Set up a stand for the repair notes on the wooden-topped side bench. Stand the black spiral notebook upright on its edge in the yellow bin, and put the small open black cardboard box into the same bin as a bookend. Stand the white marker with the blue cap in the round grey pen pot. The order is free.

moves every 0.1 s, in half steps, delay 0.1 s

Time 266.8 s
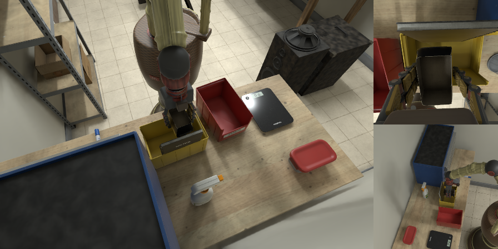C559 R489658346501600502409502459071e479520426

R476504488
R490498498
hold
hold
R498494502
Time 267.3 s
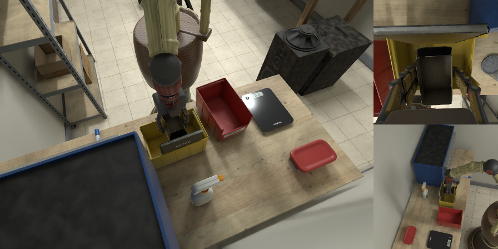C559 R487660344500600501409501459071e478521424

hold
R498496500
R498496500
hold
R498494502
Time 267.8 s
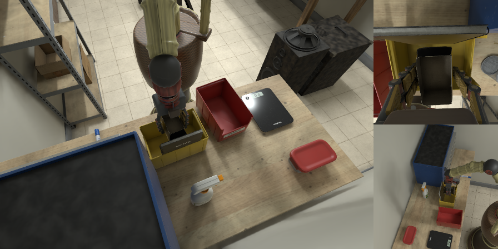C559 R486660344500600501409501459071e478522423

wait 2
R500500504
R500510504
R498532502
R498550500
R498564502500502500500
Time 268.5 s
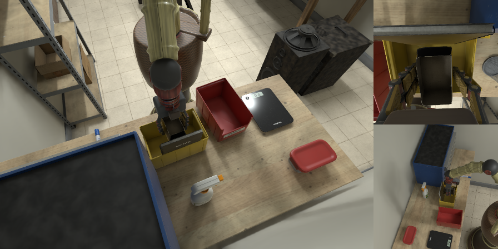C559 R486666344500600501409501459071e478526419

R496568506
R496570508500500500500
R498566506
R500556504
R502542500
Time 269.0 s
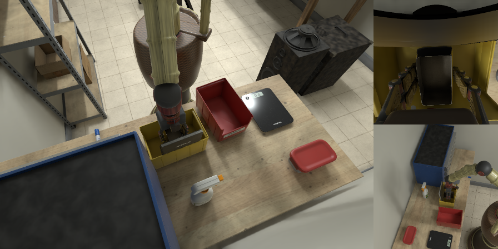C559 R486687344500600502408501460071e479536409

R500530500
R500520504
R498510504
R498504504500500500517
R498502504
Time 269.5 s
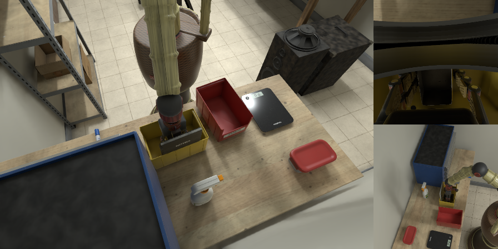C559 R486695344500600502408501460071e480540406

hold
hold
hold
hold
hold
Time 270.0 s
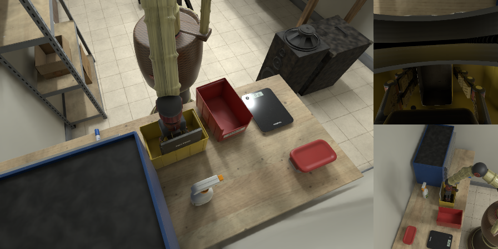C559 R486695344500600502408501460088e480541405

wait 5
R500496504
hold
hold
R500486502
R500472502
R498452502
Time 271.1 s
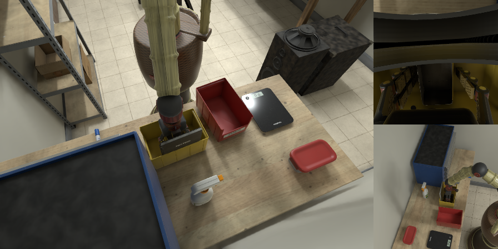C559 R486694344500600502408501460089e480540406

R498434504
R498418504
R500412504
R502410502
R500414502500500500471
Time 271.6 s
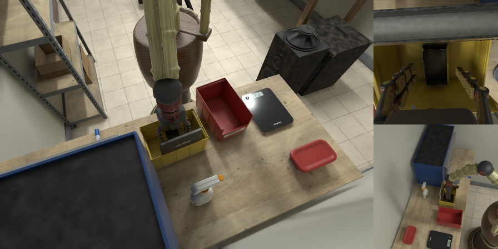C559 R486677344500600501408501460089e479530415

R488422506
R472430507
R446448513498500498500
R424468517496500498500
R408484520494500498500
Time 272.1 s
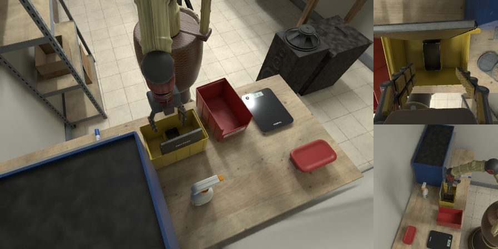C559 R480658345501600500409501460089e475520426

R398492522492500498500
R396502524492500498500
R396508522494500498500
R396514520494500500500
R398520520492500500500
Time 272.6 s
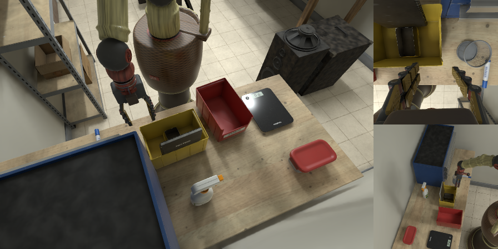C559 R450658351505600494409502459064e460517433

R400528520494500498500
R400532518494500500500
R400534516
R404534516498500500500
R404538514498500500500
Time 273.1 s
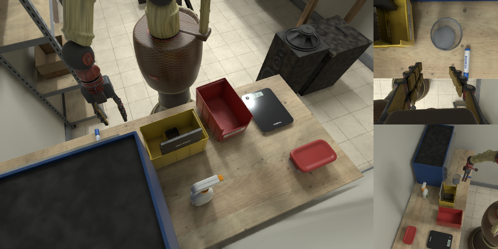C559 R423666355507599489409502459060e446522431

R404540514
R412540510
R424538509
R448528505
R472516503
